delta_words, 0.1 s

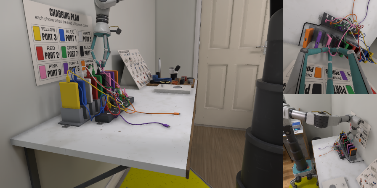R -199 86 923, -5 98 -17, -43 -17 -88, 0, tips 0 -11 197, 3 2 198, -3 2 198. Base. Camera 286, 0 25 97, 100 2 0

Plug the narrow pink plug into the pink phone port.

R down 4 open 67t500536483i455474468m545474468 B500500500
